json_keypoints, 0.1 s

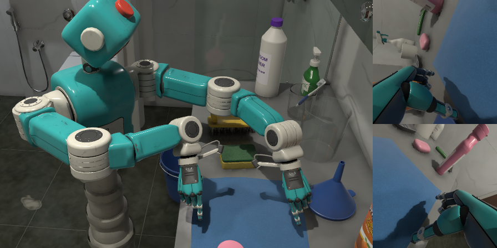R 387 47 48, 13 13 -98, 75 -67 1, 47, tips 10 -8 81, 10 69 82, 4 29 51, -6 27 44, -14 25 43. L 528 197 44, 18 21 -96, -76 65 0, 47, tips 10 8 81, 10 -69 82, 4 -29 49, -6 -27 43, -14 -25 39. Camera 789 -336 654, -62 53 -58, 65 76 1
{"right": {"points": [372.1, 31.2, 166.4, 362.3, 69.8, 48.3, 412.5, 25.1, 48.6], "thumb": [10.0, -7.9, 81.2], "index": [9.9, 69.4, 81.7], "middle": [3.7, 29.0, 51.1], "ring": [-6.3, 27.1, 44.4], "little": [-14.1, 25.5, 42.5]}, "left": {"points": [505.5, 171.9, 159.2, 502.2, 219.4, 44.1, 552.9, 175.5, 44.1], "thumb": [9.7, 8.1, 81.1], "index": [10.0, -68.5, 82.1], "middle": [4.1, -29.2, 49.3], "ring": [-6.3, -26.7, 43.2], "little": [-14.4, -25.5, 38.8]}}

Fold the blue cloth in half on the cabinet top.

{"right": {"points": [372.2, 32.3, 161.8, 366.8, 66.9, 43.7, 408.1, 30.1, 44.0], "thumb": [10.0, 5.1, 82.2], "index": [9.9, 59.4, 82.8], "middle": [3.6, 28.9, 49.5], "ring": [-6.2, 27.0, 43.9], "little": [-14.2, 25.5, 39.5]}, "left": {"points": [505.4, 172.3, 155.3, 506.5, 215.9, 40.2, 548.3, 179.8, 40.1], "thumb": [9.7, -4.9, 82.1], "index": [10.0, -57.5, 83.1], "ring": [-6.4, -26.8, 43.2], "little": [-14.2, -25.6, 37.9]}}
